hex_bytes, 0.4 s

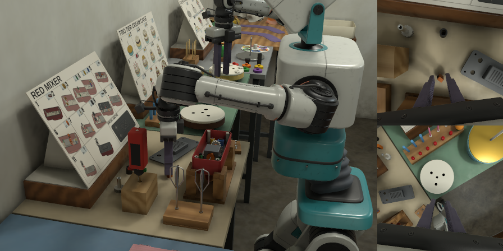R 126 502 1588, 0 100 0, 80 0 60, 30. L -53 695 1221, 0 100 0, -4 0 100, 33. Base. Camera 1549, 1 41 91, 100 -1 0

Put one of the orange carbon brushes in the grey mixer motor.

800800800800800800C4980080277B7FD802144B8C800800800
